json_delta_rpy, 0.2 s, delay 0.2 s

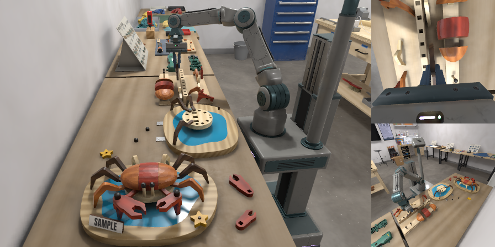R 443 -379 114, 2 21 -98, 100 -6 0, 10. Base. Camera 594 1050 593, -12 -86 -50, -99 14 0

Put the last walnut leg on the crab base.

{"arm": {"position": {"x": -0.1, "y": 11.3, "z": 28.1}, "grip": 0.00}}
